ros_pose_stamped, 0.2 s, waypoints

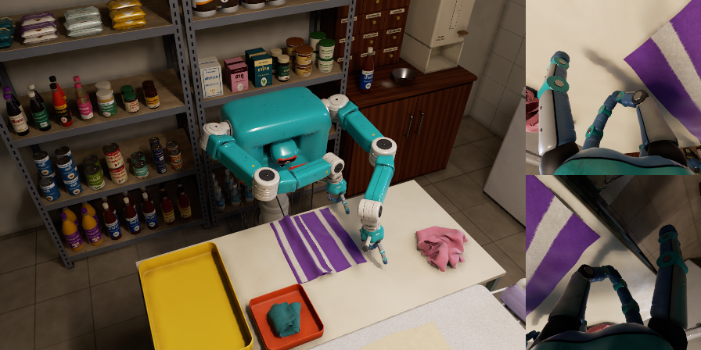R 312 161 49, 0 22 -97, 0 97 22, 0, tips 0 -7 122, 79 0 121, 0 -1 122, -76 0 122. L 582 159 47, 1 22 -97, 0 -97 -22, 0, tips 0 7 121, 77 0 121, 0 -1 121, -85 0 118. Base. Camera 1437 -592 1307, -72 27 -64, 37 93 -2
right_pose: {position: {x: 0.3119, y: 0.1605, z: 0.0487}, orientation: {x: 0.000, y: -0.994, z: -0.113, w: 0.001}}
right_gripper: {position: 0.0000}
right_thumb: {thumb_x: 0.0000, thumb_y: -0.0072, thumb_z: 0.1216}
right_index: {index_x: 0.0791, index_y: 0.0000, index_z: 0.1207}
right_middle: {middle_x: 0.0000, middle_y: -0.0012, middle_z: 0.1216}
right_ring: {ring_x: -0.0755, ring_y: 0.0000, ring_z: 0.1220}
left_pose: {position: {x: 0.5819, y: 0.1587, z: 0.0468}, orientation: {x: -0.994, y: 0.003, z: -0.004, w: 0.112}}
left_gripper: {position: 0.0000}
left_thumb: {thumb_x: 0.0000, thumb_y: 0.0066, thumb_z: 0.1211}
left_index: {index_x: 0.0771, index_y: 0.0000, index_z: 0.1213}
left_middle: {middle_x: 0.0000, middle_y: -0.0012, middle_z: 0.1212}
left_ring: {ring_x: -0.0850, ring_y: 0.0000, ring_z: 0.1175}
base: {forward: 0.0000, left: 0.0000, turn_left: 0.000}

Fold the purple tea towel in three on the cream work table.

right_pose: {position: {x: 0.3123, y: 0.1586, z: 0.0479}, orientation: {x: -0.001, y: -0.994, z: -0.109, w: 0.001}}
right_gripper: {position: 0.0002}
right_thumb: {thumb_x: 0.0000, thumb_y: 0.0018, thumb_z: 0.1161}
right_index: {index_x: 0.0796, index_y: 0.0000, index_z: 0.1204}
right_middle: {middle_x: 0.0000, middle_y: -0.0152, middle_z: 0.1106}
right_ring: {ring_x: -0.0757, ring_y: 0.0000, ring_z: 0.1219}
left_pose: {position: {x: 0.5821, y: 0.1564, z: 0.0462}, orientation: {x: -0.994, y: 0.003, z: -0.003, w: 0.108}}
left_thumb: {thumb_x: 0.0000, thumb_y: -0.0020, thumb_z: 0.1156}
left_index: {index_x: 0.0757, index_y: 0.0000, index_z: 0.1218}
left_middle: {middle_x: 0.0000, middle_y: 0.0126, middle_z: 0.1109}
left_ring: {ring_x: -0.0857, ring_y: 0.0000, ring_z: 0.1171}
base: {forward: -0.0001, left: 0.0000, turn_left: 0.000}
